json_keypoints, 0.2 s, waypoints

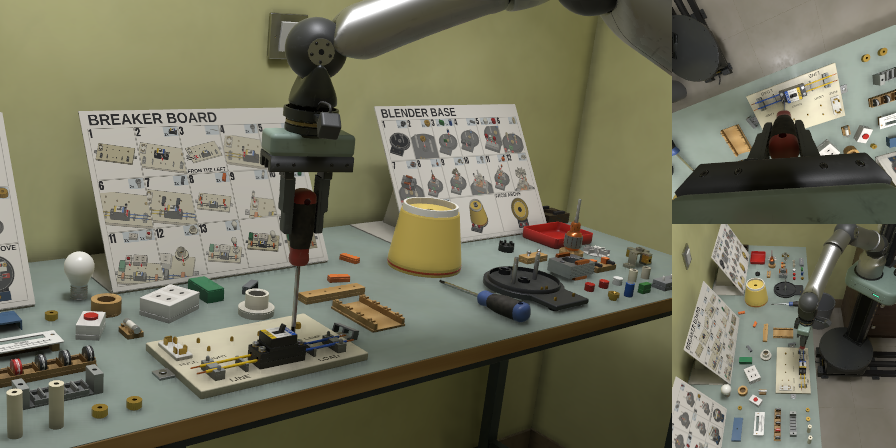R 699 45 197, 1 0 -100, 90 43 0, 31. Camera 601 1122 500, 5 -96 -27, -99 -7 9
{"arm": {"points": [697.9, 45.6, 316.6, 675.4, 34.3, 196.5, 721.9, 56.2, 196.7]}}

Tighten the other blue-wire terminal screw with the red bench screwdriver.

{"arm": {"points": [698.0, 45.7, 311.6, 688.7, 43.3, 191.5, 708.6, 47.2, 191.6]}}
